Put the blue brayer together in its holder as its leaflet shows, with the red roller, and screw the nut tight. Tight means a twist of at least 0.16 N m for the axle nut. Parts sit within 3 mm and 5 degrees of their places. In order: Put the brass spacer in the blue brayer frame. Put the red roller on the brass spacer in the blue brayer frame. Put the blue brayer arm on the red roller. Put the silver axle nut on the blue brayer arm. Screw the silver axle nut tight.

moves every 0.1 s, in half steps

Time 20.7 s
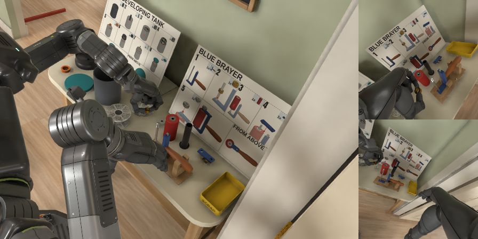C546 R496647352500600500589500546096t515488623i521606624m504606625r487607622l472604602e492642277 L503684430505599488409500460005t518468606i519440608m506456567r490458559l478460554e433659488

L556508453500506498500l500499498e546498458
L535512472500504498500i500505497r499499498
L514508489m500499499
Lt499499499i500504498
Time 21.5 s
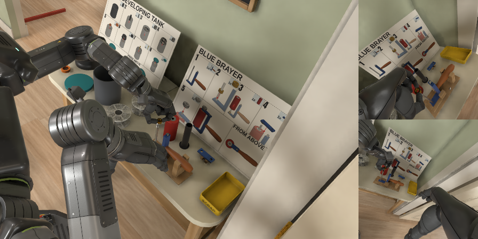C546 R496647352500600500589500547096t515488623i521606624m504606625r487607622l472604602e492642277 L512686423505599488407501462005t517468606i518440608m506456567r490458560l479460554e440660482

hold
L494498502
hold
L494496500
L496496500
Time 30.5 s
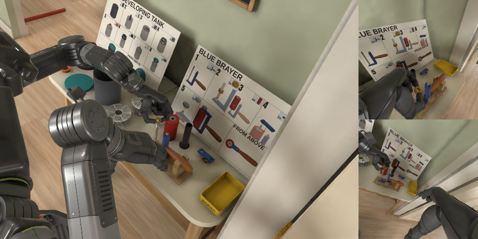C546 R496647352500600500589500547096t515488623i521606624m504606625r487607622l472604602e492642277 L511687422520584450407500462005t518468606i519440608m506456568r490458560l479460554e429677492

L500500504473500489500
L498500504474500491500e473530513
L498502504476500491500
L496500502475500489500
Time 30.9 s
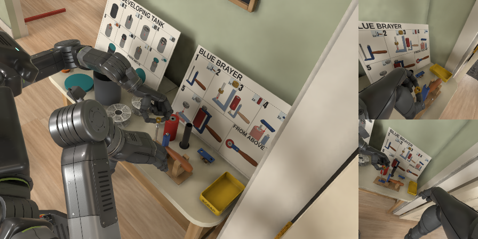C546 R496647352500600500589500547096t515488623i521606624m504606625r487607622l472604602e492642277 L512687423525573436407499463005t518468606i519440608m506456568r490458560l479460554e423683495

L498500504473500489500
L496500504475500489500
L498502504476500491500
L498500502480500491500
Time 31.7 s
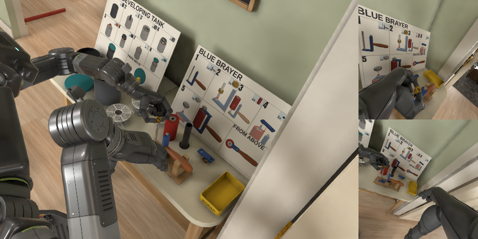C546 R496647352500600500589500547096t515488623i521606624m504606625r487607622l472604602e492642277 L512687423531554422407499463005t518468606i519440608m506456568r490458560l479460554e417693496

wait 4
L498500498
L498500494
L498502492
L498504494
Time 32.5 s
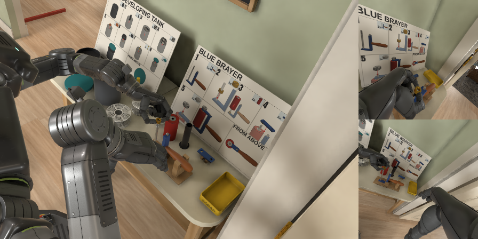C546 R496647352500600500589500547096t515488623i521606624m504606625r487607622l472604602e492642277 L512687422531554422407499463005t518468606i519440608m506456568r490458560l479460554e417693496

L498506498
L496506502
L496506504
L496506502
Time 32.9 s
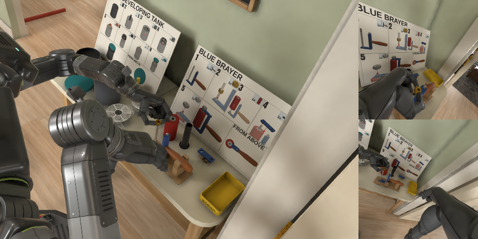C546 R496647352500600500589500547096t515488623i521606624m504606625r487607622l472604602e492642277 L512689422531554422407499463005t518468606i519440608m506456568r490458560l479460554e417694496

L498506500
L498504500
L498504500
hold
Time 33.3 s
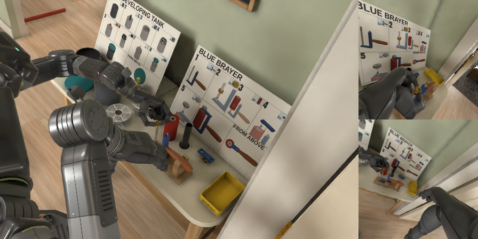C546 R496647352500600500589500547096t515488623i521606624m504606625r487607622l472604602e492642277 L512690422531554422407499463005t518468606i519440608m506456568r490458560l479460554e416695496

hold
hold
L498504500502500500500
L498510500506500500500
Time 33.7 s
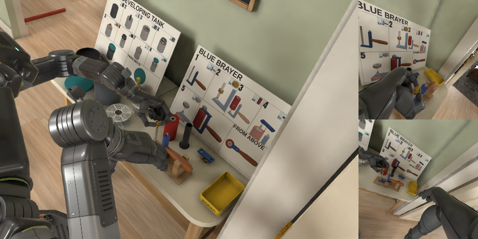C546 R496647352500600500589500547096t515488623i521606624m504606625r487607622l472604602e492642277 L512690422531555422407499463005t518468606i519440608m506456568r490458560l479460554e416695496

L498518502512502503500
L498520502516500507500
L498520502525500511500
L498520500531500511500
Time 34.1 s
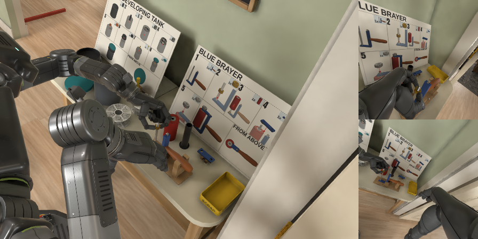C546 R496647352500600500589500547096t515488623i521606624m504606625r487607622l472604602e492642277 L512695422528564428407500463005t518468606i519440608m506456568r490458560l479460554e418693496

L498522500535500512500e530462495
L498524498537500514500
L498524500539500516500
L498528500539500516500
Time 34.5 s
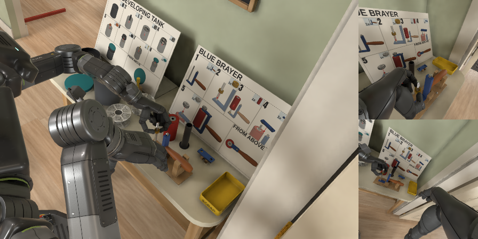C546 R496647352500600500589500547096t515488623i521606624m504606625r487607622l472604602e492642277 L512701423521581446407500463005t518468606i519440608m506456568r490458560l479460554e424686494

L496528500535500514500
L496528498533500511500
L496526498526500509500
L498524498522500509500
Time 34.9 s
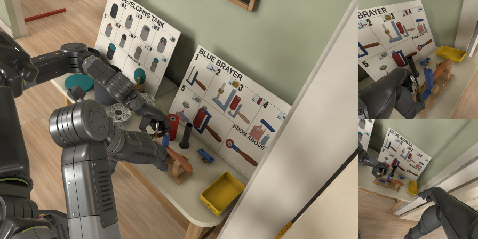C546 R497647352500600500589500547096t515488623i521606624m504606625r487607622l472604602e492642277 L511707423514592465407500463005t518468606i519440608m506456568r490458560l479460554e430682490

L498518498514500507500
L500512500508500504500
L498508500
hold
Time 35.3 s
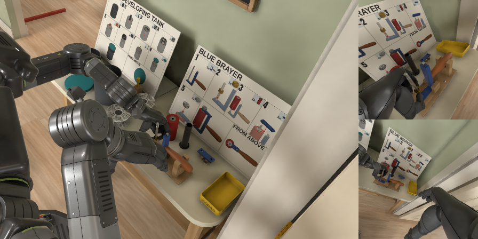C546 R496647352500600500589500547096t515488623i521606624m504606625r487607622l472604602e492642277 L511710423511595471407500463005t518468606i519440608m506456568r490458560l479460554e433682489

hold
hold
L498512500
L498526500
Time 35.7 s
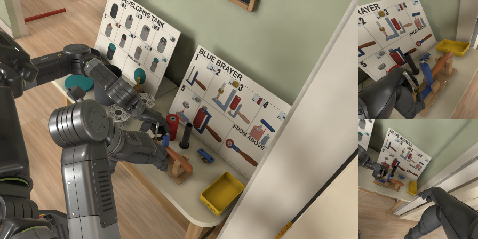C546 R496647352500600500589500547096t515488623i521606624m504606625r487607622l472604602e492642277 L511712423511595471407500463005t518468606i519440608m506456568r490458560l479460554e433682489

L498540500
L500542498
L498540498e496516498
L496530498
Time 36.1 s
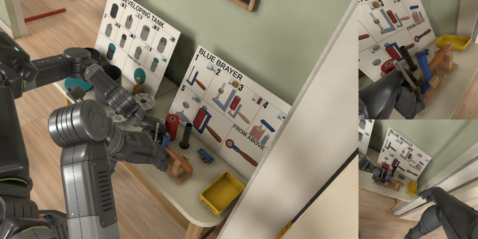C546 R496646351500600500589500547096t515488623i521606624m504606625r487607622l472604602e492642277 L511719423511595471407500463005t518468606i519440608m506456568r490458560l479460554e432687488

L496520500
hold
hold
hold
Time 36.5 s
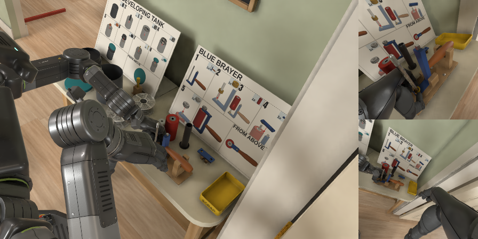C546 R496647352500600500589500546096t515488623i521606624m504606625r487607622l472604602e492641277 L511721423511595471407500463005t518467606i519440608m506456568r490458560l479460554e431688489

hold
Lt500499499i500502499
Lt500499500i500501500
Lt500501500i500499500
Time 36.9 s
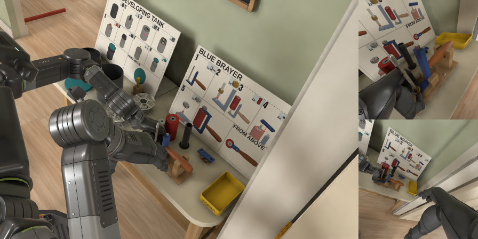C546 R497647352500600500589500547096t515488623i521606624m504606625r487607622l472604602e492642277 L511721423511595471407500463005t518468606i518439608m506456568r490458560l479460554e431688489

L498492500t500502500i500499500
L498474500t500503500i500498500
L496450500t500503500i500497500
L496418500t500504500i500495500m500500501r500500501l500500501
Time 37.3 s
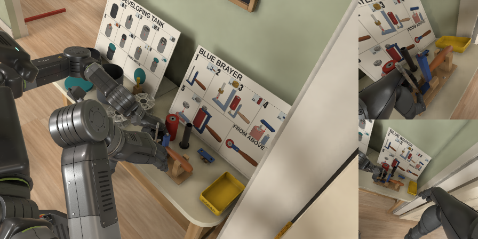C546 R497647352500600500589500547096t515488623i521606624m504606625r487607622l472604602e491642277 L511715423511595471407500463010t518471606i518437608m506456568r490458560l479460554e432685489

L498400500t499502500i499496500m500500504r500501503l500500502
L500388500m500501505r500502503l500500503e516434497
L498388502r500502503l500500502
L498390502m500500503r500500502l500500502
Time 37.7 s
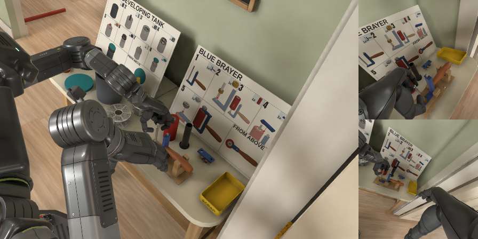C546 R497647352500600500589500546096t515488623i521606624m504606625r487607622l472604602e492642277 L511694423511595471407500463012t517473606i518433608m506457573r490460564l478460557e435674488

L498398502r500500502
L498416500i500500499
L500436502r500500501l501500501
L500464502r500500501
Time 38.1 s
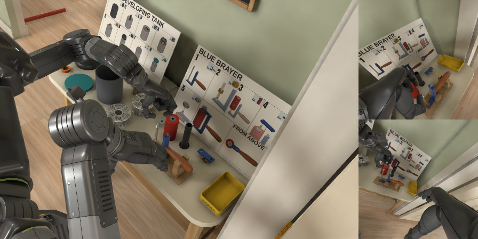C546 R496647352500600500589500546096t515488623i521606624m504606625r487607622l472604602e492642277 L511680423511595471407500463013t517473606i518433607m506456574r490460565l479460559e437665486

L498484502l500501501
Ll500501501
hold
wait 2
Le496492502
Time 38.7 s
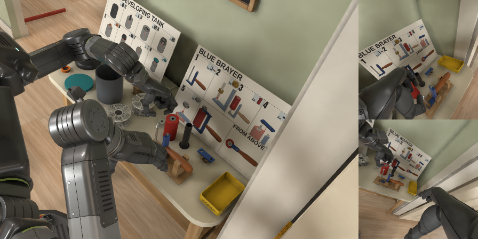C546 R496647352500600500589500547096t515488623i521606624m504606625r487607622l472604602e492642277 L511679423511595471407500463013t517473606i518433607m506456574r490460566l478461560e437664486

Le488470507
Le478444509
Le474432507
Le474430503
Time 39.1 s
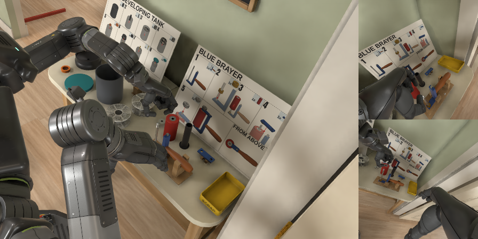C546 R496646352500600500589500547096t515488623i521606624m504606625r487607622l472604602e491641277 L512679423511595471407500463013t517473606i518433607m506456574r490460566l478461560e434656487

Le474430499
Re500502498 Le474432495
Le476434491
hold
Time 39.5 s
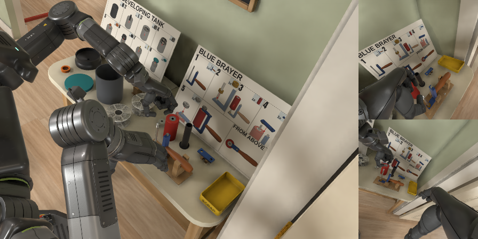C546 R496646352500600500588500547096t515488623i521606624m504606625r487607622l472604602e491641277 L512679423511595471407500463013t517473606i518433607m506456574r490460566l478461560e429642486

Le492476494
hold
hold
hold
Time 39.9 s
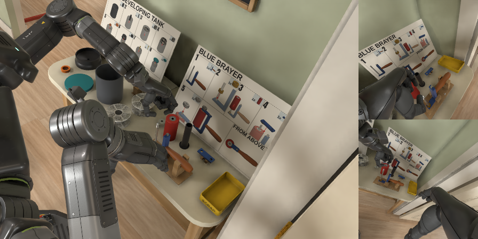C546 R497647352500600500589500547096t515488623i521606624m504606625r487607622l472604602e491642277 L512679423511595471407500463013t517473606i518433607m506456574r490460566l478461560e427639486

hold
L496498500t500501501i500499502m500500501
Lt501507509i499491511m499499510
Lt502519517i500476518m499487534
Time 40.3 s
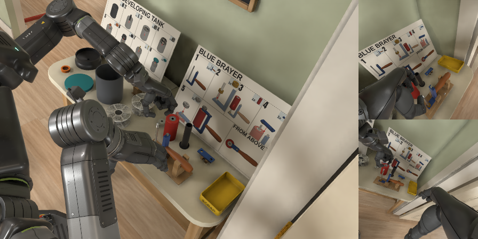C546 R496647352500600500589500547096t515488623i521606624m504606625r487607622l472604602e491641277 L511679423511595471407500463019t518476612i517428615m506456580r490460566l478461560e427639486

Lt501529516i503467514m499459547
Lt499530508i505474505m500446539
Lt498522501i505488500m501455518
Lt497511499i504494499m501472503
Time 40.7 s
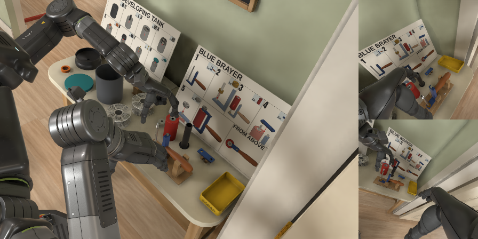C546 R496647352500600500589500547096t515488623i521606624m504606625r487607622l472604602e491641277 L512679423511595471407500463095t517510624i522396625m506403626r490460566l478461560e427639486

Lt498505499m501487499
hold
hold
L509502516510500504500t500495501i500506500m500506500
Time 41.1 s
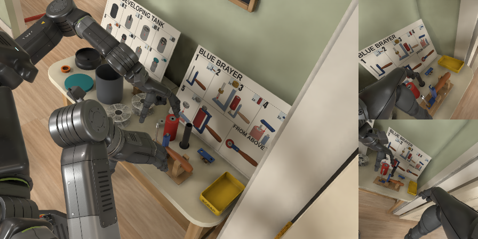C546 R496647352500600500589500547096t515488623i521606624m504606625r487607622l472604602e491641277 L512679423511595472407500463096t515512623i523395625m506394625r490460566l478461560e427639486

L520508535520498507500t500489501i500512500m500512500
L534514553531498513500t500485501i500512500m500513500
L543520562537498514500t499486500i500511500m500513500
L543538560533498513500t499494500m500505500
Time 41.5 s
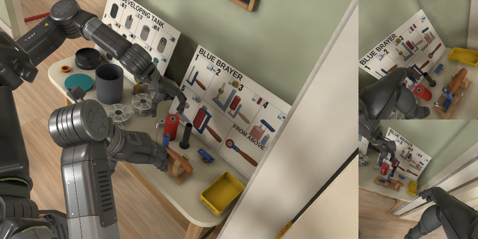C546 R497647352500600500589500546096t515488623i521606624m504606625r487607622l472604602e491641277 L519683434503600492407500462071t515496624i523410625m506410625r490460566l478461560e432638482

L534556551526498509500i500502500m500501500
L522558535t500498500i500501500m500502500
L513546521e512516497
L504526510
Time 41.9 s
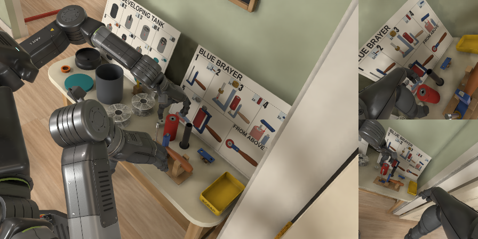C546 R497647352500600500589500547096t515488623i521606624m504606625r487607622l472604602e491641277 L523693441500600500408500462067t515494624i523412625m506412625r490460566l478461560e436642480

L500508504
hold
hold
hold
L502512504
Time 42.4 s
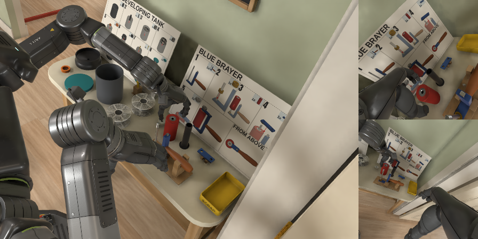C546 R496647352500600500589500547096t515488623i521606624m504606625r487607622l472604602e491641277 L523694441500600500408500462066t515494624i523413625m506412625r490460566l478461560e436642480

L504526506t500497500i501503500m500503500
L502538504t500496500i500502500m500502500
L498534502500500500500t501490500i500505500m500504500r500499498l501500498
L496522502t500496500i500504500m500504500r500499500l501500500
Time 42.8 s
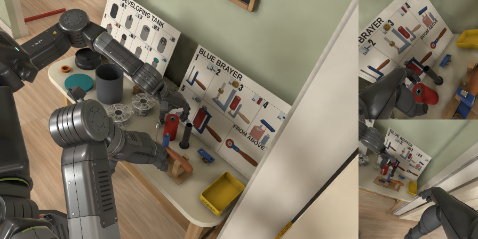C546 R497647352500600500589500547096t515488623i521606624m504606625r487607622l472604602e491641277 L524701441500600500408500462056t515487624i523416625m506416625r490460565l479461559e437645480

Lt500496500i500505500m500505500
Lt500497500i500505500m500505500r500500501l500500501
Li500505500m500505500
Lt500496500i500505500m500505500
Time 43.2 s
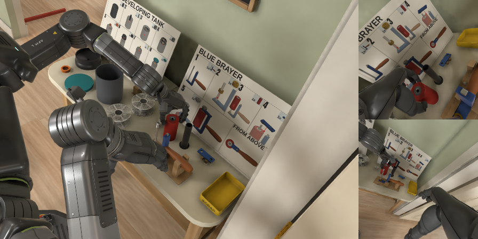C546 R496647352500600500589500547096t515488623i521606624m504606625r487607622l472604602e491641277 L524701442500600500408500462047t515484624i524422625m506422625r490460566l479461560e437646481

L498496500t500496500i500505500m500505500
Li500505500m500505500
Lt500501500i501500500m500505500
Lt500499500i500501500m500501500
Lt500490498i499505499m500503499r500500498l500500499
Lt501480497i499509499m500506498r500500497l500500497
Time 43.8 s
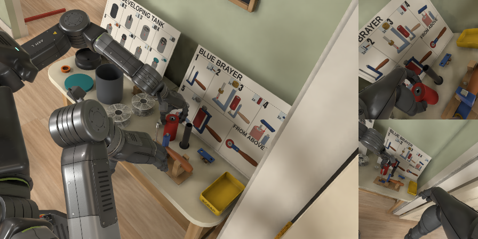C546 R497647352500600500589500547096t515488623i521606624m504606625r487607622l472604602e491641277 L524701442500600500408500462043t515483624i524425625m506426625r490460566l479461559e437646480

L496484498t502477495i499511498m500509497l501500497
L494458494t502479496r500500497
L490424490t502478495i499513497m500512496r500500497l501499498
L485396487m500511497l501500498e489450484
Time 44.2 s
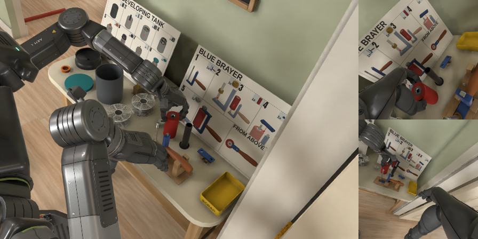C546 R497647352500600500589500547096t515488623i521606624m504606625r487607622l472604602e491641277 L524695441500600500408500462040t515481624i524425625m506426625r490460562l479461556e436643480

L483384487r500500497l500500498e487444481
L485378487i498512498l500500498e489442474
L485384485
L485386479r500499497l500499498
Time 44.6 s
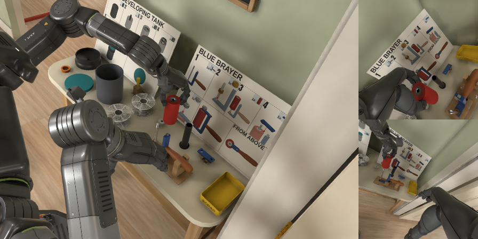C546 R496647352500600500589500546096t515488623i521606624m504606625r487607622l472604602e491641277 L521672438500600500408500462040t515481624i524426625m506427625r490460559l479460554e434632476

L474408461
L457438436
L451476426r500499499l500499499e497468474
L459504442
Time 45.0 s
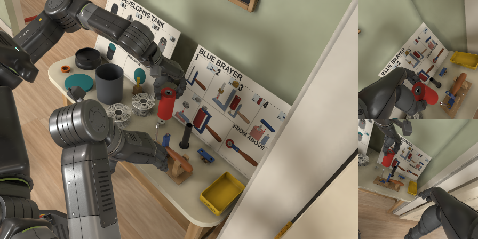C546 R496647352500600500589500547096t515488623i521606624m504606625r487607622l472604602e491641277 L515660427500600500408500462040t515481624i524426625m506427625r490459557l478459552e433625471

L475514469
L487512489r499499499l500499499
hold
hold
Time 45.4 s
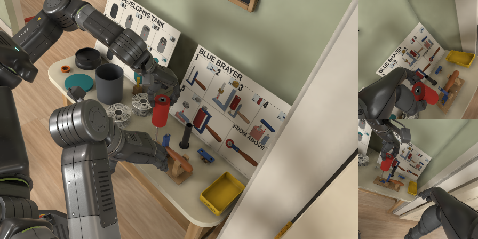C546 R497647352500600500589500547096t515488623i521606624m504606625r487607622l472604602e491641277 L512662423500600500408500462040t515481624i524426625m506427625r490458556l478458551e433625470

hold
hold
hold
L498494502
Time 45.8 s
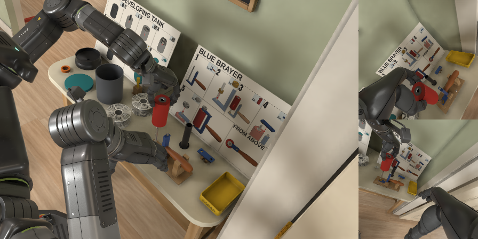C546 R496647352500600500589500547096t515488623i521606624m504606625r487607622l472604602e491641277 L512662423500600500408500462040t515481624i524426625m506427625r490458556l478458551e433625470

hold
hold
hold
L494496504
L490498508
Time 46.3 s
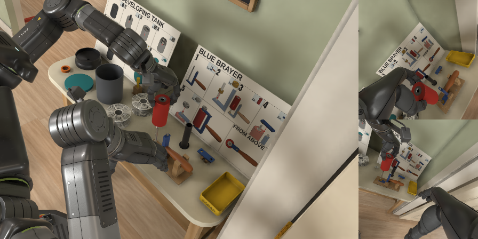C546 R497647352500600500589500547096t515488623i521606624m504606625r487607622l472604602e491641277 L511662423500600500408500462040t515481624i524426625m506427625r490458556l478458551e433625470

L488502509498498500500
L490506506
L494508502
L496508502
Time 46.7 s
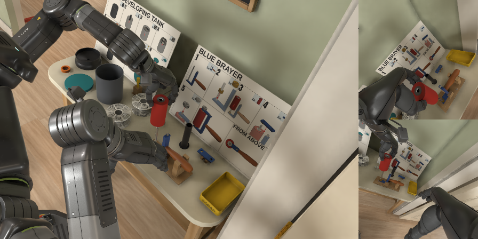C546 R496647352500600500589500547096t515488623i521606624m504606625r487607622l472604602e491641277 L510664424500600499408500461040t515481624i524426625m506427625r490458556l478458551e432625472

L496510500
L496510502
L496496500
hold
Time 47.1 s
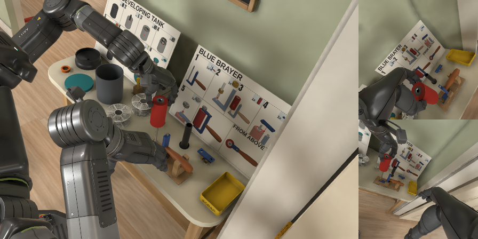C546 R496647352500600500589500547096t515488623i521606624m504606625r487607622l472604602e491641277 L510664424500600499408500461040t515481624i524426625m506427625r490458556l478458551e432626472

L498496500
hold
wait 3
L498494500500500498500
L500492498
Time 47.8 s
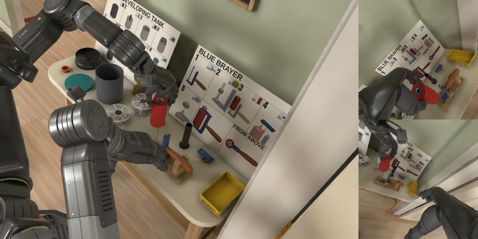C546 R496647352500600500589500547096t515488623i521606624m504606625r487607622l472604602e491641277 L510664424500600499408500461040t515481624i524426625m506427625r490458556l478458551e432626472

L502494498
L500500500
L498506502
L498510502
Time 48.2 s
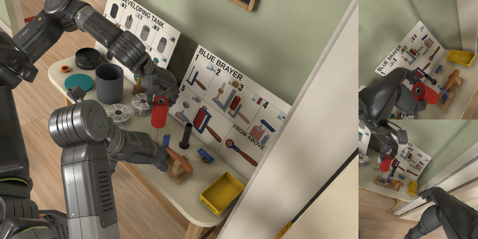C546 R497647352500600500589500547096t515488623i521606624m504606625r487607622l472604602e491641277 L511665424500600499408500461040t515481624i524426625m506427625r490458556l478458551e432626472

L498510502
L498508502
L496504500498500498500
hold
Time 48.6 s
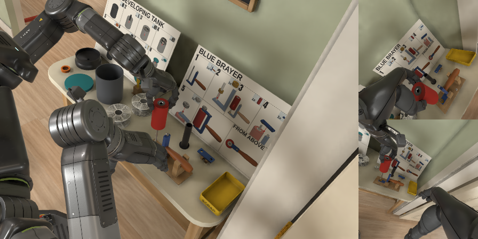C546 R497647352500600500589500547096t515488623i521606624m504606625r487607622l472604602e491641277 L511667424501600499408500461040t515481624i524426625m506427625r490458556l478458551e433627473

hold
hold
L498514500
L498532500
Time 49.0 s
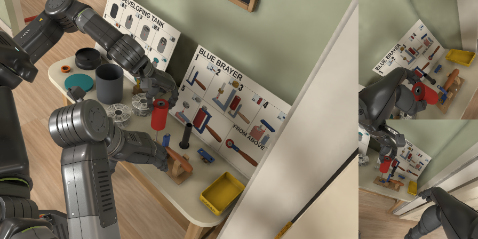C546 R496647352500600500589500547096t515488623i521606624m504606625r487607622l472604602e491641277 L511668424501600498408501461040t515481624i524426625m506427625r490458556l478458551e433628473

L496552502
L496560504
L496566502e508524510
L496566500e508522508
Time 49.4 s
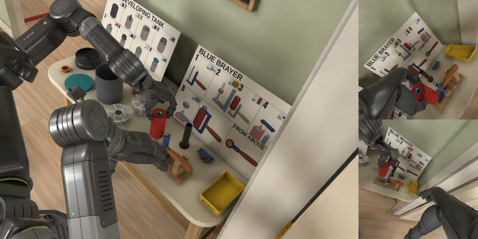C546 R497647352500600500589500546096t515488623i521606624m504606625r487607622l472604602e491641277 L511680424501600498408500461040t515481624i524426625m506427625r490458556l478458551e434632475

L496564502e508522508
L498562504
L498550506
L498538504
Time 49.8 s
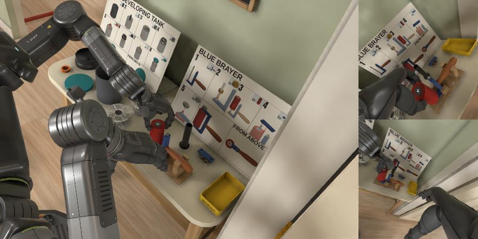C546 R496647352500600500589500547096t515488623i521606624m504606625r487607622l472604602e491641277 L511692424501600498408500461040t515481624i524426625m506427625r490458556l478458551e436637477

L498520502
hold
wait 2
L496496500t501489498i500506499m500505499
L496496500502502500500t499500500i500501500m500501500
